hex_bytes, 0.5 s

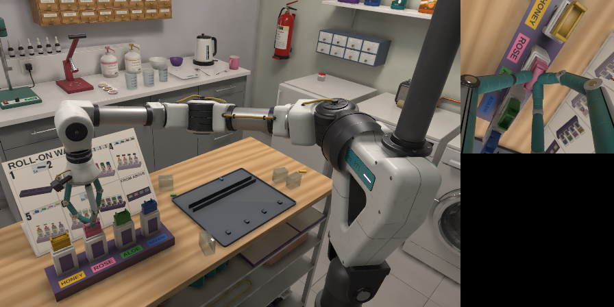R -351 644 714, -1 100 -1, -64 0 77, 4, tips 0 -13 199, 5 4 199, -4 3 199. Base. Camera 811, 3 49 87, 100 -6 0

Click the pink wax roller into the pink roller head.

8037FD7DC800800800FF9800800800800800800800800800800800800
